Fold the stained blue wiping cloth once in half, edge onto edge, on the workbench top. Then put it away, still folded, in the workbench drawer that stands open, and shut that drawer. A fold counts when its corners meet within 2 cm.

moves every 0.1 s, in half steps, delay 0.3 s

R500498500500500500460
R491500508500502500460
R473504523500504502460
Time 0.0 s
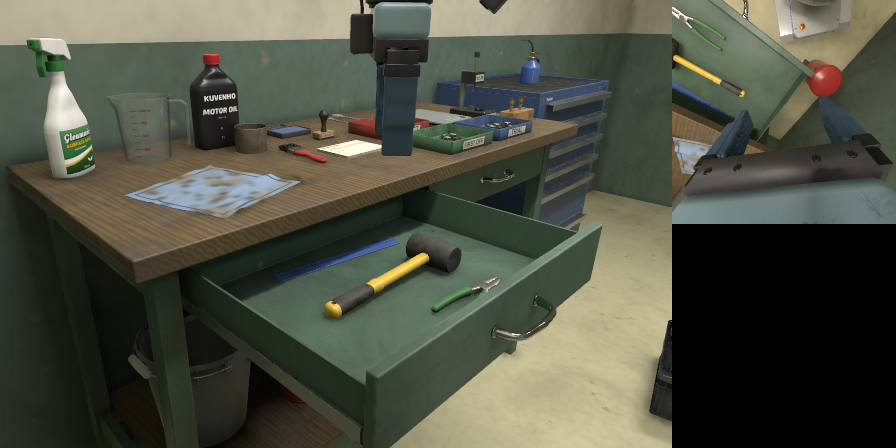C522 R515531384500600500498500400094e588428313

R452510541501506504460
R433514558501508504460
R420516568501510504460
R417518571501510504466
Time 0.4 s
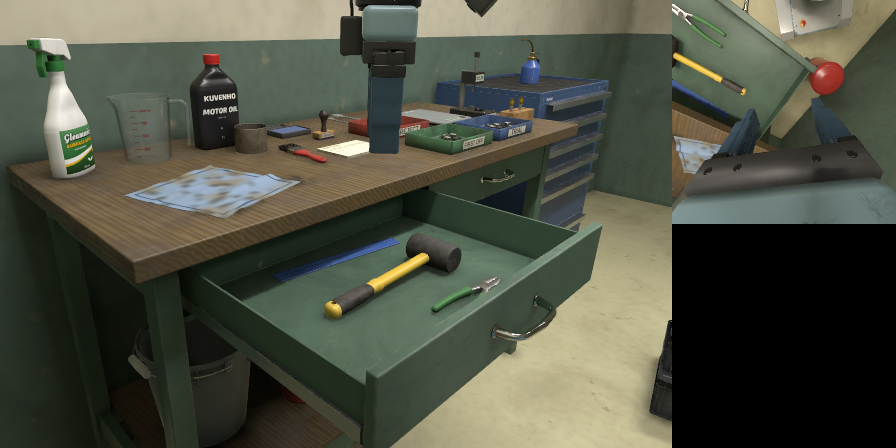C522 R511532387499600500496500400070e585428315

R417516571503510506500
R415518573503512506500
R415516573503512506500
R415518573501512506500
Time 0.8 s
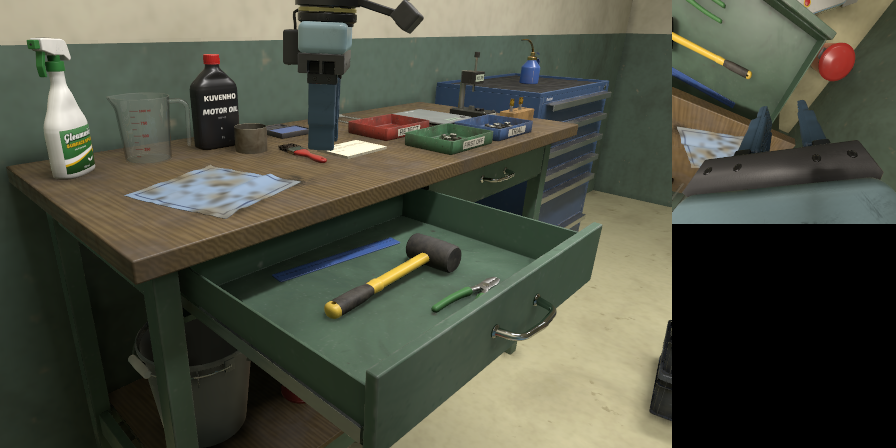C522 R494536401497600500489500401034e570429329

R415516573501510506500
R415518573503510506500
R415516571503512508500
R417516573503512508500
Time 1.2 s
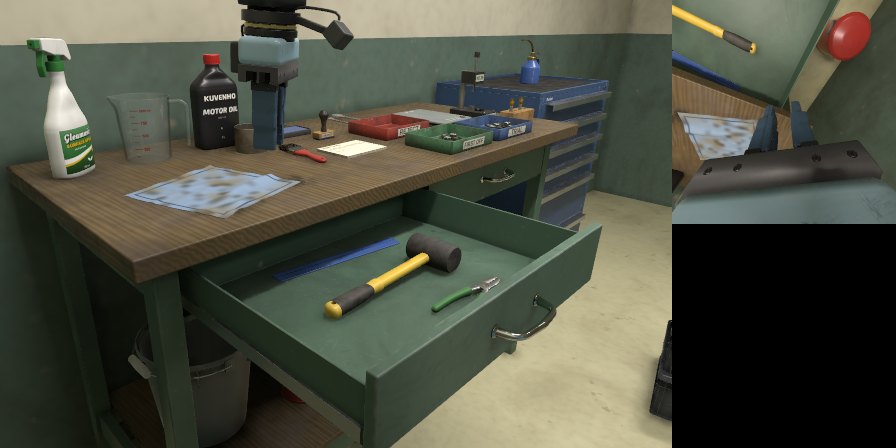C522 R474541418493600502480500402022e549436346

R417516575503510506500
R415516573501510506500
R415516571501512506500
R415516573503512506500
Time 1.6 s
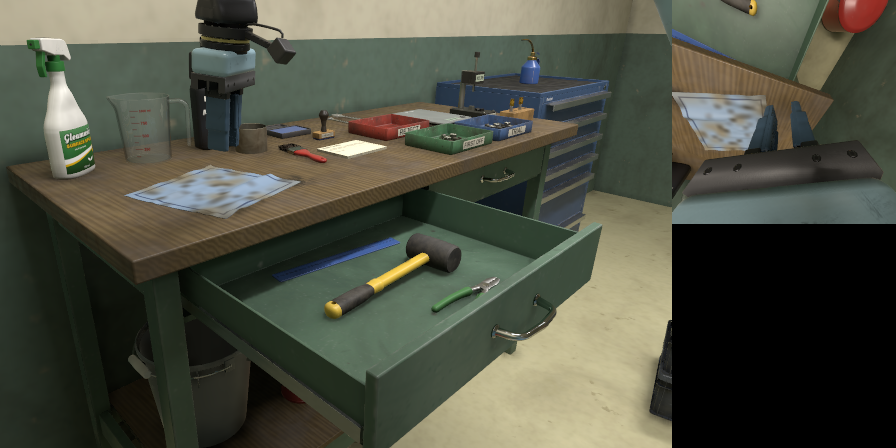C522 R458544432490599504473501404022e538443355

R415516573503510506500
R417518573503510506500
R417516573503512506500
R415516573501512508500
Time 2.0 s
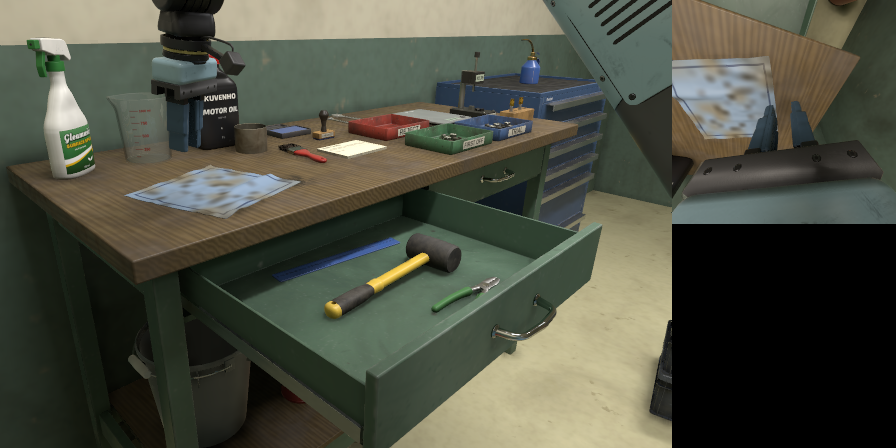C522 R437549449487599506465501406022e520460370

R419516572501510508500
R423516570503510506500
R433512558503510504500
R450508543501506504500
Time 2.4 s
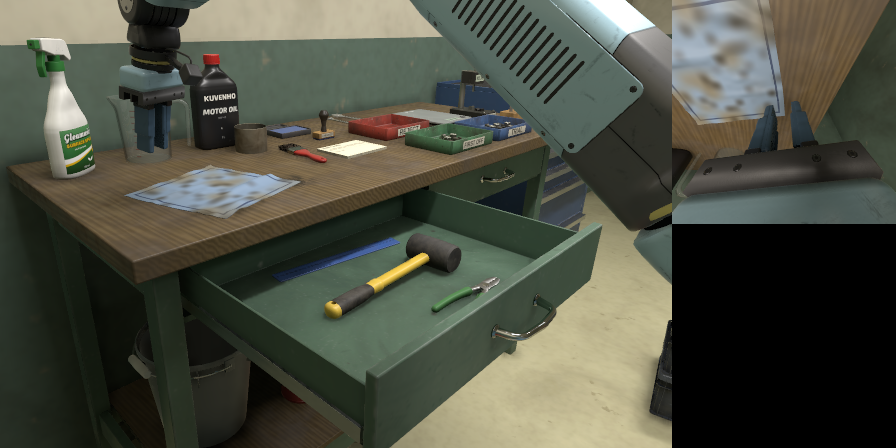C522 R421553462484598507458500409022e510474379

R474502525501504504500
R489498510
hold
hold
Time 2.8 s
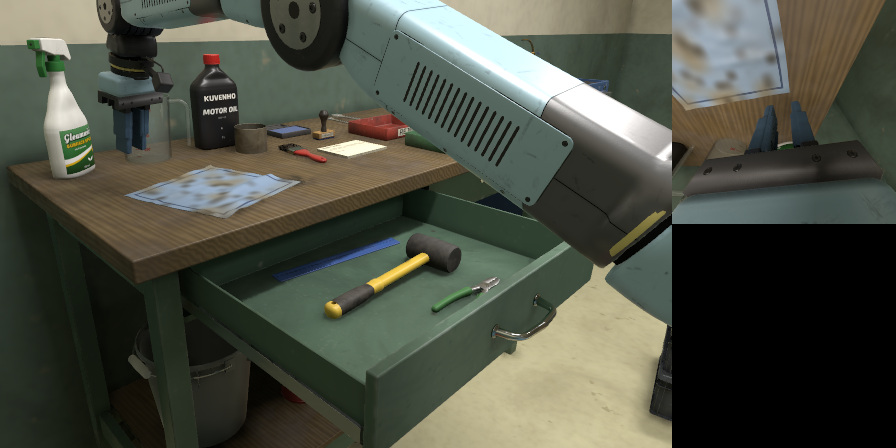C522 R409556473482598509453500412022e500498390

hold
hold
hold
R502494500
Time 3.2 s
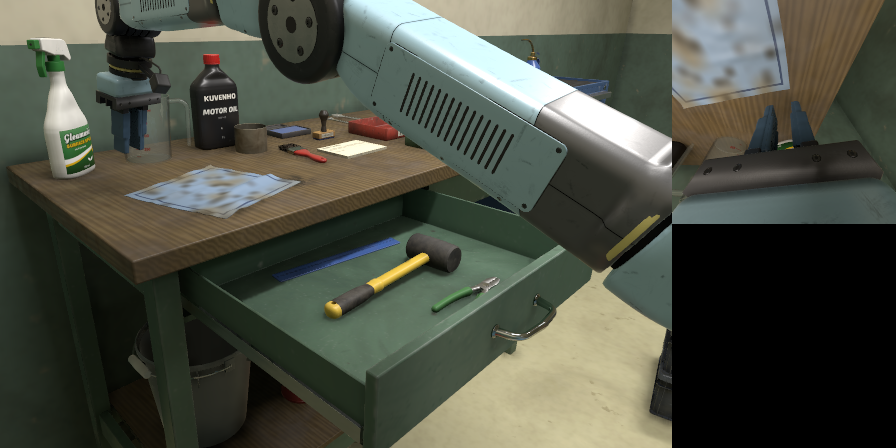C522 R408556474482598510452500412022e499501391

hold
hold
hold
R502502500
R499520504500500498500
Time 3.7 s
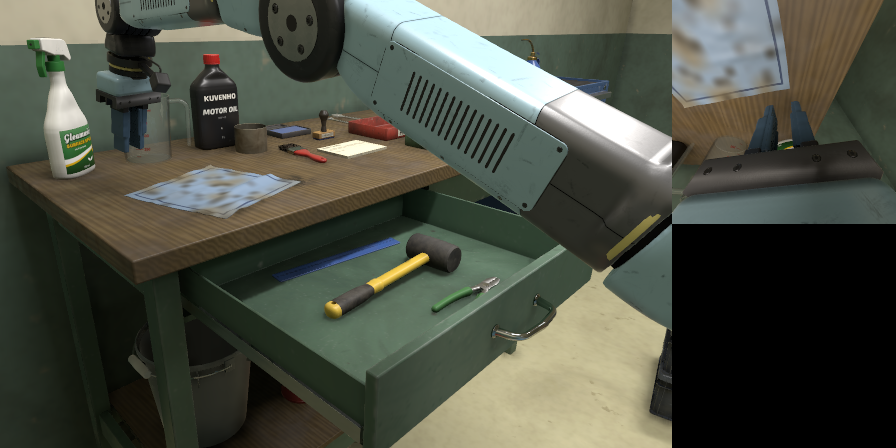C522 R408555474482598510452500412022e499500391

R495542507497500496500
R492568512497500494500
R494574511497500494500
R493566509
R495546505500500498500
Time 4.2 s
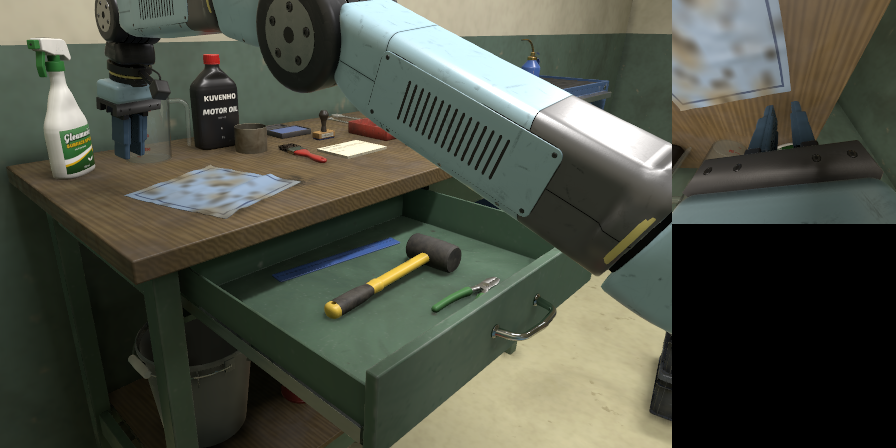C522 R407562475484598508452500412022e497508393

R498524502
R500516500
R500504500
R500504500
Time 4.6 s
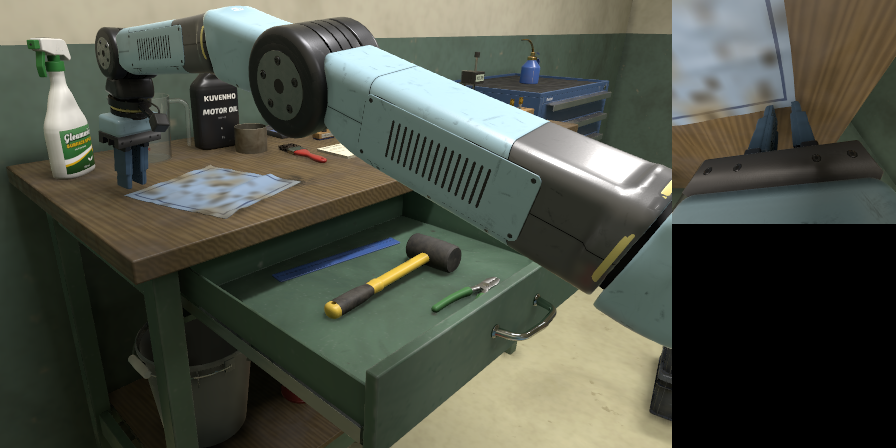C522 R406574476486599508452500412022e495516395

R500502500
R500504502
hold
hold
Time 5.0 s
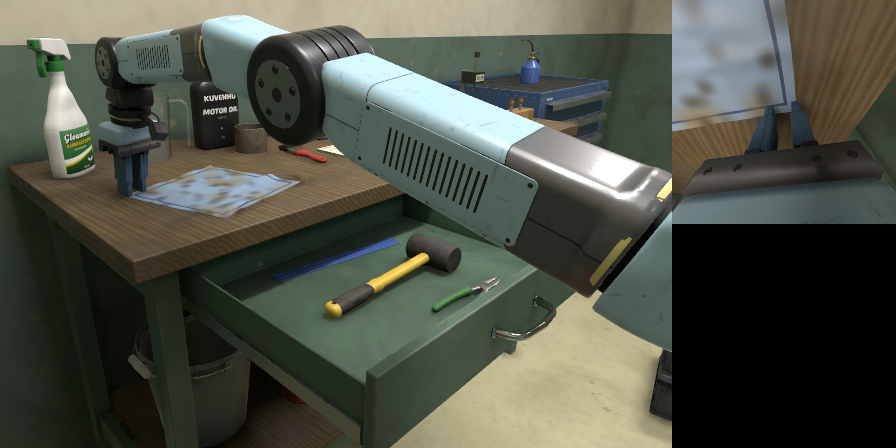C522 R406577477486599508453500412022e494517395

hold
hold
R503504506
R506504509500500500490
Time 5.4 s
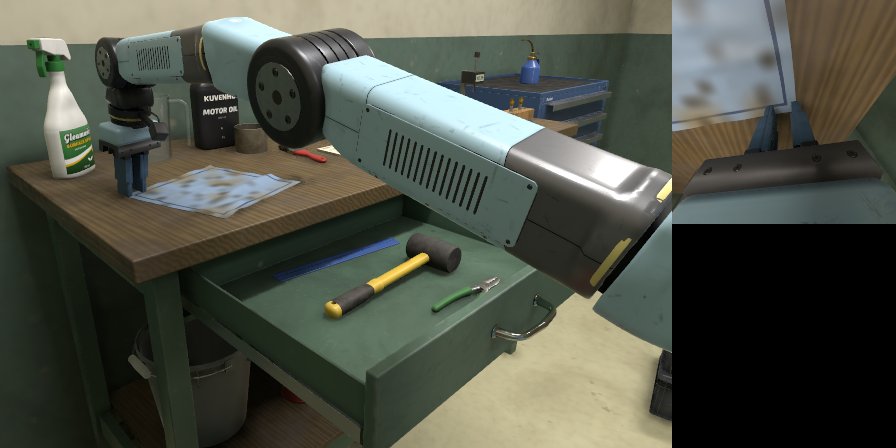C522 R406577477486599507453500412022e494518396

R508504513500500500490
R508504511500500500490
R505504507500500500490
R503504504500500500494
R501504504500500500495
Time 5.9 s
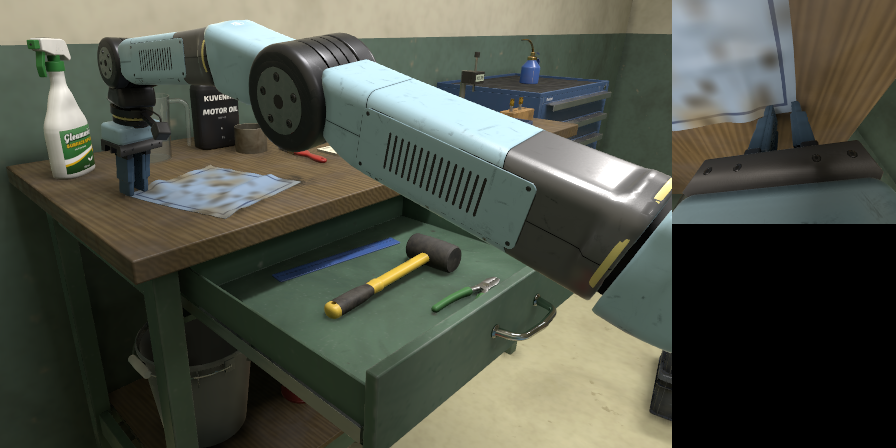C522 R406577478486599507453500412021e494520397

hold
R502504502502500500495
hold
R502504502500500500500
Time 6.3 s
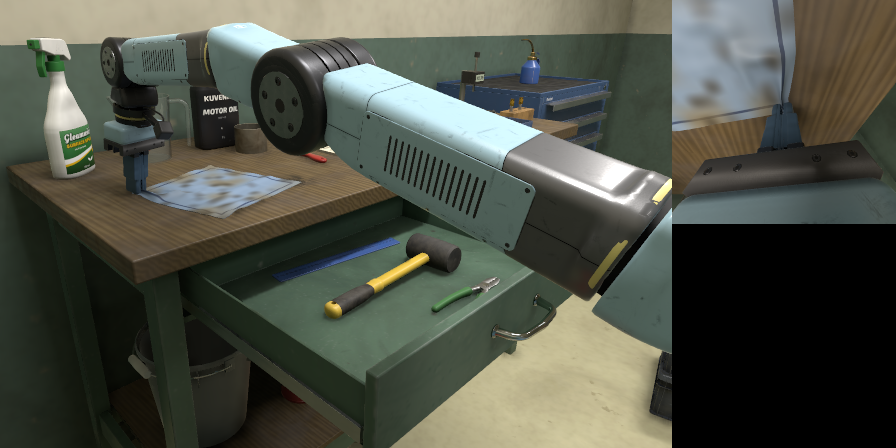C522 R407577479486599507453500412003e495521397

hold
hold
R505482505503498506500
R510464512504496512500
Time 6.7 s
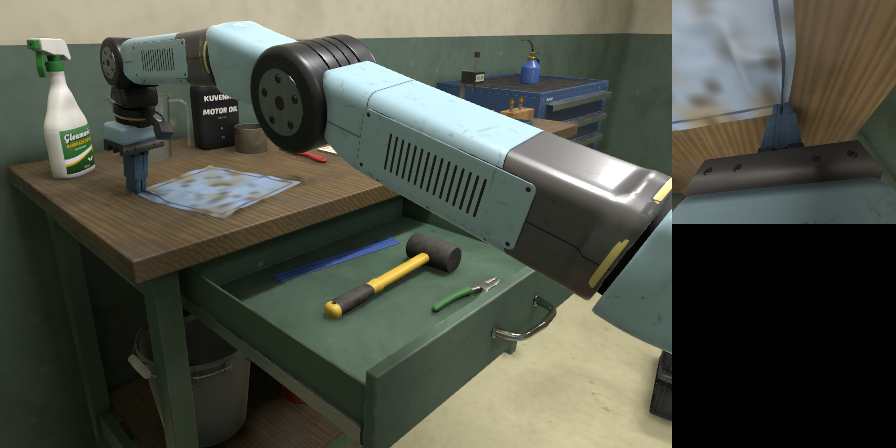C522 R407577479486599507453500412002e495520397

R518446525505494515500
R527444538504494513500
R534446547504496513500
R535456553504496513500
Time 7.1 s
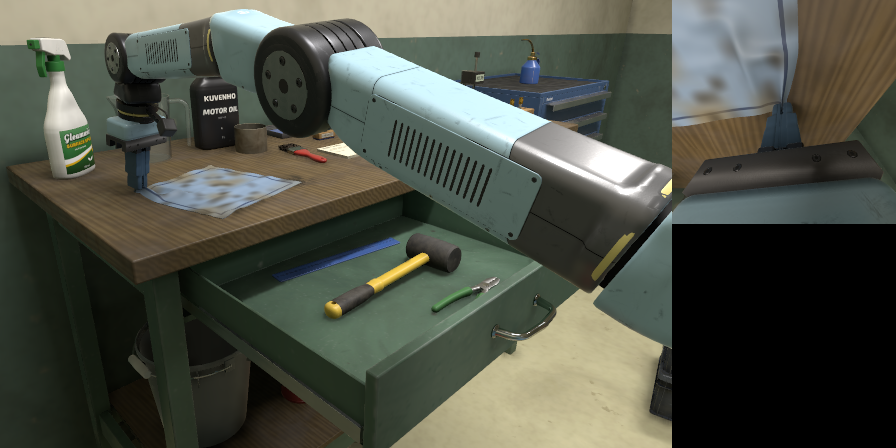C522 R408574480482598509454500411002e497514397

R533472551504496512500
R530482544504498510500
R527488538503498508500
R526490536501498506500
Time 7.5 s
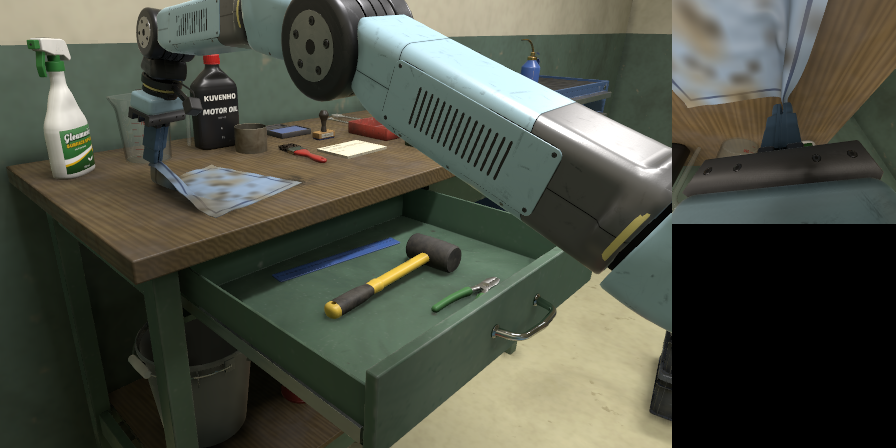C522 R415563491471595511458498409002e506506402

R530496535501498508500
R532498535504498510500
R543502539504496510500
R548510547504496512500
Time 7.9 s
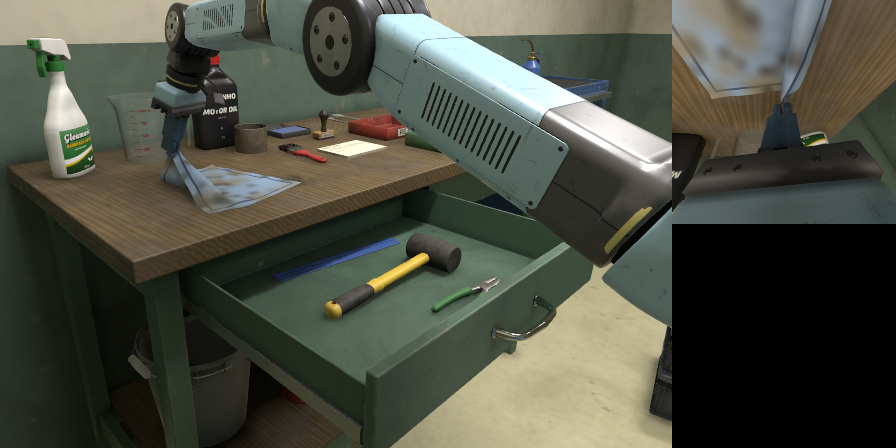C522 R420561498467594512459497409002e509507405

R551518552505496515500
R543522552505494515500
R525526551505494515500
R506528546505496515500
